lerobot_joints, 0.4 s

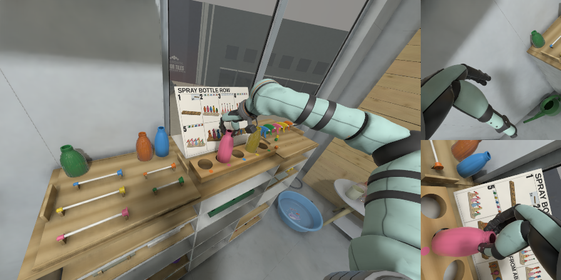R joints 111 101 -80 111 105 -72 30, 559 -367 162, 13 -29 -95, 91 41 0, 19, tips 11 24 104, 18 55 105, 3 56 105. L joints 34 112 34 103 150 -122 74, 410 373 336, 0 0 -100, -100 0 0, 81, tips 13 10 103, 18 -89 104, 3 -90 105. Torso joints 131. Base. Head -31 19. Camera 225 -48 416, 68 -49 -54, -50 -85 15
{"right_j1.pos": 110.8, "right_j2.pos": 101.2, "right_j3.pos": -80.2, "right_j4.pos": 111.3, "right_j5.pos": 105.2, "right_j6.pos": -72.0, "right_j7.pos": 30.1, "right_grip.pos": 23, "right_thumb_x.pos": 11.4, "right_thumb_y.pos": 23.8, "right_thumb_z.pos": 104.0, "right_index_x.pos": 18.2, "right_index_y.pos": 54.7, "right_index_z.pos": 105.2, "right_middle_x.pos": 3.2, "right_middle_y.pos": 55.8, "right_middle_z.pos": 104.9, "left_j1.pos": 34.4, "left_j2.pos": 112.0, "left_j3.pos": 33.6, "left_j4.pos": 103.4, "left_j5.pos": 149.5, "left_j6.pos": -122.2, "left_j7.pos": 74.1, "left_grip.pos": 100, "left_thumb_x.pos": 12.7, "left_thumb_y.pos": 10.4, "left_thumb_z.pos": 103.3, "left_index_x.pos": 17.8, "left_index_y.pos": -89.1, "left_index_z.pos": 104.3, "left_middle_x.pos": 3.4, "left_middle_y.pos": -89.5, "left_middle_z.pos": 105.2, "t1.pos": 131.2, "forward.pos": 0.0, "left.pos": 0.0, "turn_left.pos": 0.0, "pan.pos": -31.4, "tilt.pos": 19.3}

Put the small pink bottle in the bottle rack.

{"right_j1.pos": 108.3, "right_j2.pos": 101.4, "right_j3.pos": -81.1, "right_j4.pos": 111.9, "right_j5.pos": 102.6, "right_j6.pos": -68.4, "right_j7.pos": 29.6, "right_grip.pos": 7, "right_thumb_x.pos": 12.8, "right_thumb_y.pos": 34.1, "right_thumb_z.pos": 101.3, "right_index_x.pos": 17.0, "right_index_y.pos": 48.2, "right_index_z.pos": 103.5, "right_middle_x.pos": 3.6, "right_middle_y.pos": 51.9, "right_middle_z.pos": 103.9, "left_j1.pos": 33.8, "left_j2.pos": 113.1, "left_j3.pos": 33.2, "left_j4.pos": 103.1, "left_j5.pos": 149.2, "left_j6.pos": -120.6, "left_j7.pos": 73.1, "left_grip.pos": 100, "left_thumb_x.pos": 12.7, "left_thumb_y.pos": 10.4, "left_thumb_z.pos": 103.3, "left_index_x.pos": 17.8, "left_index_y.pos": -89.1, "left_index_z.pos": 104.3, "left_middle_x.pos": 3.4, "left_middle_y.pos": -89.5, "left_middle_z.pos": 105.2, "t1.pos": 130.4, "forward.pos": 0.0, "left.pos": 0.2, "turn_left.pos": 0.0, "pan.pos": -31.4, "tilt.pos": 19.3}
